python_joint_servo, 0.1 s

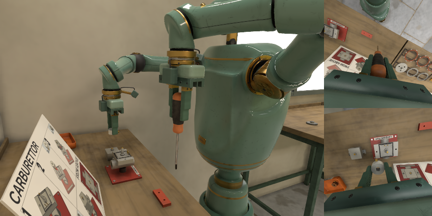R joints 99 16 -98 83 125 -101 85, 499 -49 167, 0 0 -100, -23 97 0, 34. L joints 144 58 -123 123 148 -104 110, 367 263 303, 0 1 -100, -34 94 0, 29. Torso joints 370. Base. Camera 574 753 444, -31 -92 -23, -95 31 3
right.servo_j([1.727, 0.283, -1.707, 1.457, 2.190, -1.758, 1.481])
right.gripper.move(0.034)
left.servo_j([2.509, 1.005, -2.139, 2.153, 2.578, -1.810, 1.925])
left.gripper.move(0.029)
torso.move(0.370)
base.move(0.000, 0.000, 0.000)

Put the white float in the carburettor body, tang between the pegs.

right.servo_j([1.726, 0.277, -1.707, 1.447, 2.192, -1.761, 1.478])
right.gripper.move(0.031)
left.servo_j([2.507, 1.006, -2.139, 2.149, 2.577, -1.811, 1.920])
left.gripper.move(0.000)
base.move(-0.016, 0.001, -0.046)
